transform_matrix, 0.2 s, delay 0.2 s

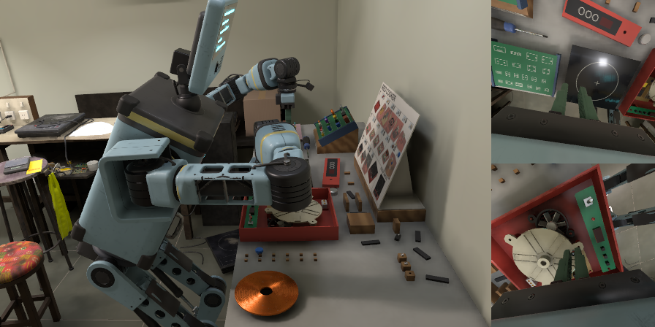R 345 -6 89, -1 0 -100, -98 17 1, 8. L 409 383 195, -1 0 -100, -1 -100 0, 21. Base. Camera 400 -1095 673, -10 91 -39, 99 8 -7
right matrix: -0.175 -0.985 -0.008 0.345 -0.985 0.175 -0.001 -0.006 0.003 0.008 -1.000 0.089; gripper: 0.008
left matrix: 1.000 -0.008 -0.005 0.409 -0.008 -1.000 -0.002 0.383 -0.005 0.002 -1.000 0.195; gripper: 0.021
base: 0.000 0.000 0.000

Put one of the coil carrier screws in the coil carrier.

right matrix: -0.075 -0.997 -0.010 0.334 -0.997 0.075 -0.005 0.003 0.006 0.010 -1.000 0.080; gripper: 0.000
left matrix: 1.000 -0.008 -0.005 0.409 -0.008 -1.000 -0.003 0.383 -0.005 0.003 -1.000 0.195
